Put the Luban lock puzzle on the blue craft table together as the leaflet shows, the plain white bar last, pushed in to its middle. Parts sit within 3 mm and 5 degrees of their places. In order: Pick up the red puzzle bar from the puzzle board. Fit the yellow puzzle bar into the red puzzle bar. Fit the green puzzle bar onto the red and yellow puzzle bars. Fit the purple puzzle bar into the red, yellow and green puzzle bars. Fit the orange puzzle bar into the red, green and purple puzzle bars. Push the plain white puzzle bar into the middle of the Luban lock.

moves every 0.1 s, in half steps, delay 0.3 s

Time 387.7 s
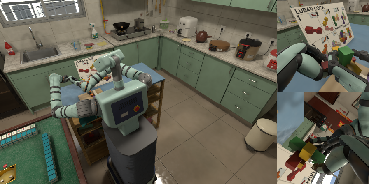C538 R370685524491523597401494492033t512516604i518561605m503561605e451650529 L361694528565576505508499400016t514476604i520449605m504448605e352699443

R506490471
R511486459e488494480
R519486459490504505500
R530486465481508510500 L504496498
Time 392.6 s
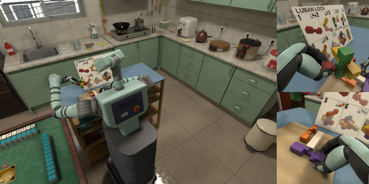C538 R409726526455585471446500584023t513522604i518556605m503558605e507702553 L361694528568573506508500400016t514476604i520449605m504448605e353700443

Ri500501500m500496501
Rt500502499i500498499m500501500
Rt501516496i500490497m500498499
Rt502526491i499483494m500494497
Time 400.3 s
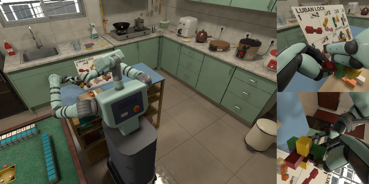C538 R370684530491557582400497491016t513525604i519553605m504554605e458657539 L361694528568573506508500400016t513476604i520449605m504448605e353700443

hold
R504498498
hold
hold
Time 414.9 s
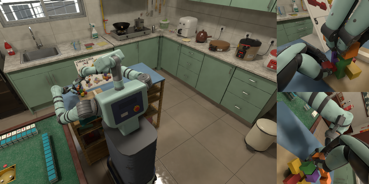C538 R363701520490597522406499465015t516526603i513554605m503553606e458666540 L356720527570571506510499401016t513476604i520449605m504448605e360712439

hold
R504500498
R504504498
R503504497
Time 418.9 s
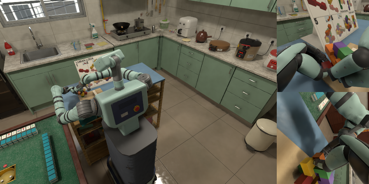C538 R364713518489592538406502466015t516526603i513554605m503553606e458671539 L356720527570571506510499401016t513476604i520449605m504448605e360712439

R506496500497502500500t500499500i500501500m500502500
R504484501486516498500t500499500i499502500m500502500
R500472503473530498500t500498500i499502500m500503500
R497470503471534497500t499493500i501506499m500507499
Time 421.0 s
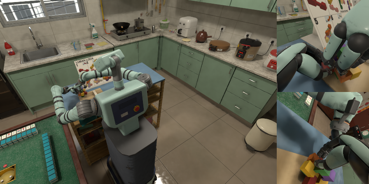C538 R363711518500599517400501491009t513528605i518548606m504552605e457670538 L356720527570571506510499401016t513476604i520449605m504448605e360712439

Rt501513495i499492496m500496498
Rt501509497i499493498m500497499
Rt501503499i500496499m500500501
R504500501
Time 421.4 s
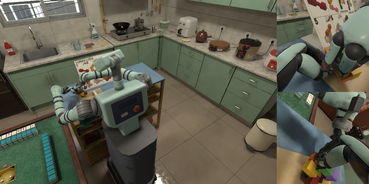C538 R364713518499599517400501491000t513535603i518543604m504548604e457671538 L356720527570572506510499401016t513477604i520449605m504448605e360712439

Rt501503499i500497499
R503500500
hold
R501494498504502498500
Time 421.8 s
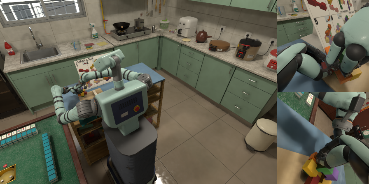C538 R364713518499599517400501491000t513535603i518542604m504547605e457671538 L356720527570571506510499401016t513477604i520449605m504448605e360712439

R501488496507504498500t501502500i500498500
R501486496506502500500t500497501i500504500
R503488497504502501500i500504500
R506498500500500500500
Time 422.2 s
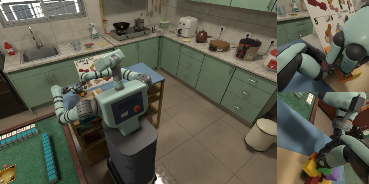C538 R363713518500598519400502492000t512535603i518542605m504547605e456670537 L356720527570571506510499401016t513477604i520449605m504448605e360712439

hold
hold
hold
hold
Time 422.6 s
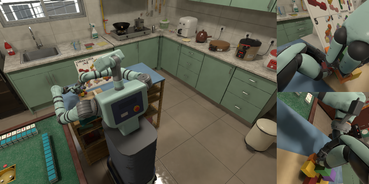C538 R364712518501598520400502493002t512532604i518546605m504547605e456669537 L356720527570571506510499401016t513477604i520449605m504448605e360712439

R505498497500500503500t501495500i500505500m500505500
R510498495500498503500t501490500i500510500m500510500
R514496493500496503500t500485500i500515500m500514500
R514496493502496504500t500482500i500517500m500516500
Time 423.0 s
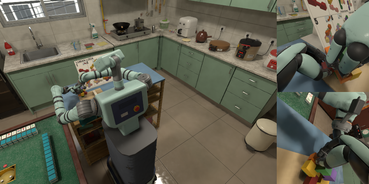C538 R364712517500598520400502493004t512531604i518547605m504548605e456669537 L356720527570571506510499401016t513477604i520449605m504448605e360712439

R514496493502498504500t500482500i500517500m500517500
R514498493502498504500t500488500
R511504493503496508500
R507508498504494511500
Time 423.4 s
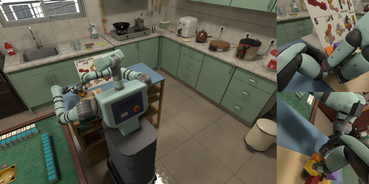C538 R366712516497598521400499491042t513512605i518567605m504566605e458670539 L356720527570571506510499401016t513477604i520449605m504448605e360712439

R506512500504492514500
R506516500504492514500
R506516500504492514500
R506514500507492514500
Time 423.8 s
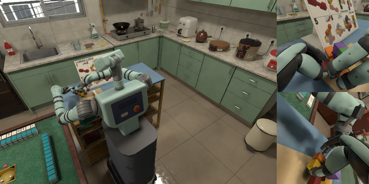C538 R367714516488596524401492486054t513506604i518572605m504573605e461674542 L356720527570571506510499401016t513477604i520449605m504448605e360712439

R506510500505494510500
R507504498500496506500
R508500499500498503500
R507498501
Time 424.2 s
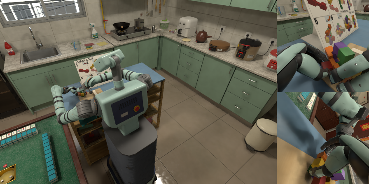C538 R367718516478594526403483480054t513506604i518573605m504573605e464679544 L356720527570571506510499401016t513477604i520449605m504448605e360712439

R507498501
hold
R501496498
R498494499
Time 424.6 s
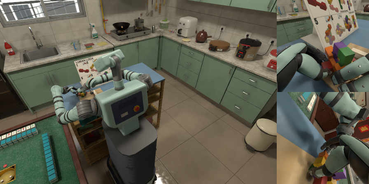C538 R368718516477594526404482479054t513506604i518573605m504573605e466680544 L356720527570571506510499401016t513477604i520449605m504448605e360712439

R498494499
R500496497
hold
hold
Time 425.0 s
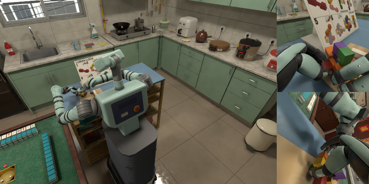C538 R367718516477594526404482479054t513506604i518573605m504573605e465679544 L356720527570571506510499401016t513477604i520449605m504448605e360712439

hold
R504488498t500498500i500502500m500502500
R504478495
R504468493499504502500
R506458492496508502500
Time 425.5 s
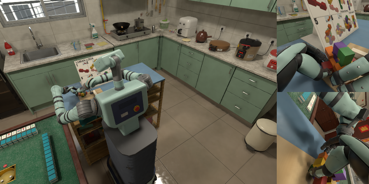C538 R367718516477594526404482479054t513506604i518573605m504573605e465679544 L356720527570571506510499401016t513477604i520449605m504448605e360712439

R505452497489520507500
R504448501481532510500
R503452505477538512500
R502458507477542512500
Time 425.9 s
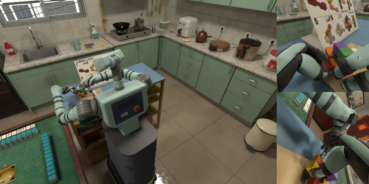C538 R367709514477594524403479488058t513504604i518574605m504575605e464676544 L356720527570571506510499401016t513477604i520449605m504448605e360712439

R501464508477544512500
R498468512477544515500
R500474513477544515500e489502491
R498480514476544513500
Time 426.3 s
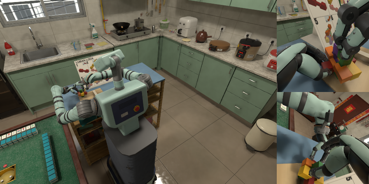C538 R367700516474596514407472523058t513504604i518574605m504575605e463676543 L356720527570571506510499401016t513477604i520449605m504448605e360712439

R498486514476544513500
R500490516477544512500
R500496516477544512500
R500500516476544513500
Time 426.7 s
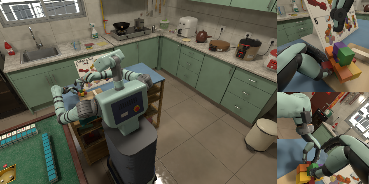C538 R366697518469595507421470553058t513504604i518574605m504575605e462677542 L356720527570571506510499401016t513477604i520449605m504448605e359712439

R503504515477544515500
R504508517478544513500
R504514517477544512500e490520478
R505516515477544512500e491518479
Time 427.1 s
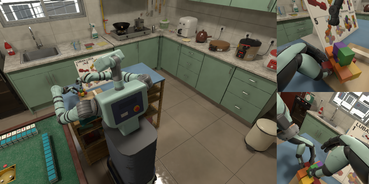C538 R365697523460592501450478584058t513504604i518574605m504575605e458682537 L356720527570571506510499401016t513477604i520449605m504448605e359712439

R502522513482536511500
R496528507488524508500
R492532503493512505500
R490532499
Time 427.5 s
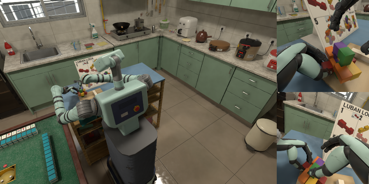C538 R365701526452588499480490597058t513504604i518574605m504575605e457687532 L356720527570571506510499401016t513477604i520449605m504448605e360712439

R496524499
R501518498500500500500
R503510500
R504504498
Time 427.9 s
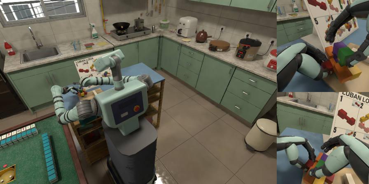C538 R363708526450587499485492599058t513504604i518574605m504575605e456690530 L356720527570571506510499401016t513477604i520449605m504448605e360712439

R504500498
hold
hold
R503498500
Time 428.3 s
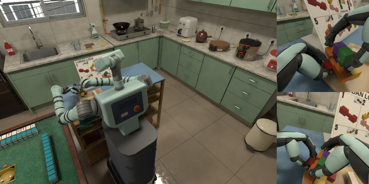C538 R363710526450587499486493599058t513504604i518574605m504575605e456691530 L356720527570571506510499401016t513477604i520449605m504448605e360712439

R503502500
R503506500
R504506498
R504506498
R503506500m499500501
R503506500
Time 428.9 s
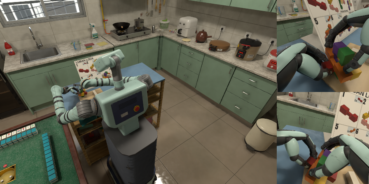C538 R363712527450587499486493599058t513504604i518574605m504575605e456691530 L356720527570571506510499401016t513477604i520449605m504448605e360712439

hold
Lt505468485
Rm499499501
hold
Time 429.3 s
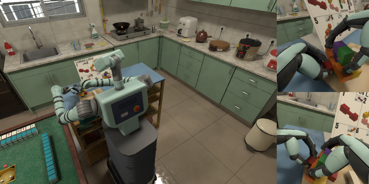C538 R363712527450587500486492599058t513504604i518574605m504575605e457691530 L356721527570572506510498401016t513476604i519449605m504448605e360712439

Rm498499501 Lt502483495i499512496m500506498
Rt499499500 Lt499500500i500501500m500501500
Lt500501500i500499500m500499500
Lt500501500i500498500m500498500
Rt499500500 Lt500501500i500498500m500498500
Lt500502500i500497500m500497500
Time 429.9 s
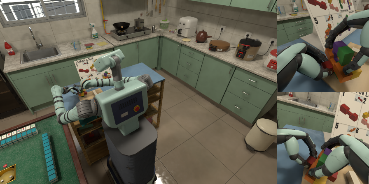C538 R363713527450587500486492599058t513504604i518574605m503575605e457692530 L356720527570572506510498401018t513479605i519448606m504447605e360712439

Lt500506499i500491499m500493500
Lt500504500i499492500
Rt498500500 Lt500502500i499495500
Rm500500501
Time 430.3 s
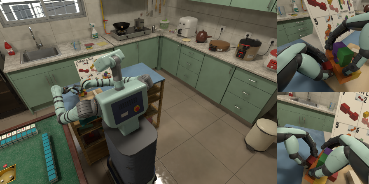C538 R363713527450587499486492599058t513504604i518574605m503575606e457692530 L356720527570571506510499401026t513481604i519443605m504443605e360712439

hold
Rm501500500 L503498500501500498500
L501500498502502494500m499500500
L498502499502504488500
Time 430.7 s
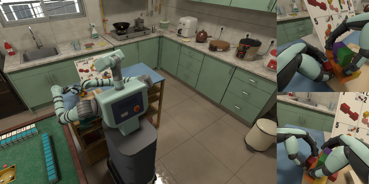C538 R363713527450587499486492599058t513504605i518574605m503575606e457692530 L356720527570571506510499401033t513484604i518438605m504439605e360712439

R501498498 L498500499502504488500
L500498500
Rt498500500m499500500 L503498500501502498500
hold
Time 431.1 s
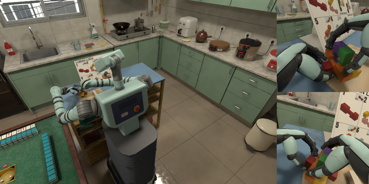C538 R363713527450587499486493599058t513504605i518574605m504575606e457692530 L356721526574567506508499400032t513484604i518438605m503439605e360712440

hold
hold
hold
Lt500497500i500503500m500502500
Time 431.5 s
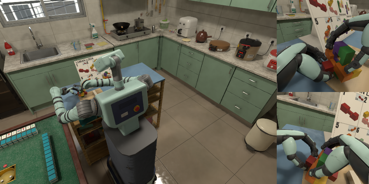C538 R363713526450587499486493599058t512504605i518574605m503575606e457692530 L356721526575566505507500400032t513484604i518438605m503439605e360712440

Lt500495500i500505500m500505500
Rm500500499 Lt500495500i500505500
Lt500496500i500506500m500505500
Lt500496500i500506500m500505500
R503498500t499500500 Lt500496500i500506500m500505500
Lt500501500i499501500m500505500
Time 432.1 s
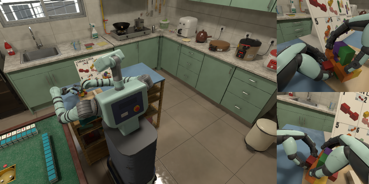C538 R363713526450587499486493599058t512504605i518574605m503575605e457692530 L356721526575566505507500400023t513479604i518443605m503443605e360712440

Rm500500501 Lt500493498i499505498m500502499
Lt502479493i499514495m501505497
Rt500500499 Lt503467485i499521490m501509495
Lt504466484i499522490m501511495
